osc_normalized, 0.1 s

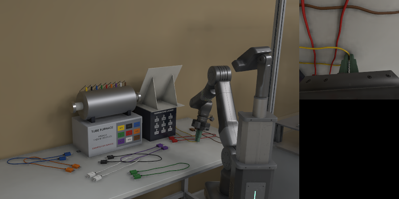R 533 110 15, -17 20 -97, -78 -63 0, 3. Base. Camera -1393 466 781, 97 -3 -25, -2 -100 1

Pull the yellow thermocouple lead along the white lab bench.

[-0.023, -0.048, 0.007, 0.000, 0.000, 0.000, 1.00, 0.000, 0.000, 0.000]
